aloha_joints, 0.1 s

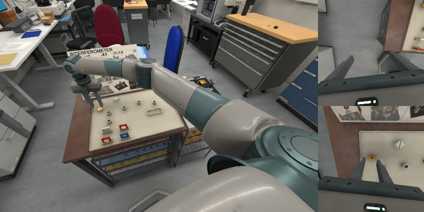R joints 81 1 -83 53 -101 90 -107, 734 27 800, -1 0 -100, -37 -93 0, 40. L joints 85 55 -71 110 92 -104 54, 562 331 937, 0 0 -100, -1 -100 0, 128. Torso joints 614. Camera 125 -38 1337, 58 -34 -74, -50 -86 0
[1.475, 0.966, -1.244, 1.916, 1.599, -1.821, 0.938, 1.00, 1.421, 0.022, -1.455, 0.924, -1.756, 1.571, -1.868, 0.32, 0.614]

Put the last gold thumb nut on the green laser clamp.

[1.475, 0.967, -1.244, 1.916, 1.599, -1.820, 0.938, 1.00, 1.399, 0.021, -1.466, 0.919, -1.770, 1.543, -1.869, 0.32, 0.614]
